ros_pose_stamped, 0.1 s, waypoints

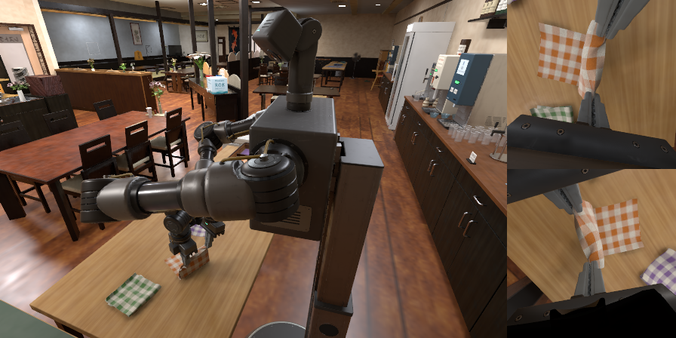R 363 -41 119, 15 12 -98, 87 -50 7, 2. L 412 54 112, 4 -8 -100, -87 49 -7, 3. Base. Camera -3 654 841, 23 -86 -45, -97 -26 0
right_pose: {position: {x: 0.3626, y: -0.0406, z: 0.1191}, orientation: {x: -0.860, y: -0.501, z: -0.096, w: 0.015}}
right_gripper: {position: 0.0017}
left_pose: {position: {x: 0.4116, y: 0.0542, z: 0.1116}, orientation: {x: 0.502, y: -0.864, z: 0.045, w: 0.003}}
left_gripper: {position: 0.0028}
base: {forward: 0.0000, left: 0.0000, turn_left: 0.000}

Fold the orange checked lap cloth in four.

right_pose: {position: {x: 0.3288, y: -0.0204, z: 0.1027}, orientation: {x: -0.860, y: -0.501, z: -0.094, w: 0.014}}
right_gripper: {position: 0.0000}
left_pose: {position: {x: 0.3768, y: 0.0739, z: 0.0950}, orientation: {x: 0.501, y: -0.864, z: 0.046, w: 0.005}}
left_gripper: {position: 0.0059}
base: {forward: -0.0002, left: 0.0000, turn_left: -0.001}
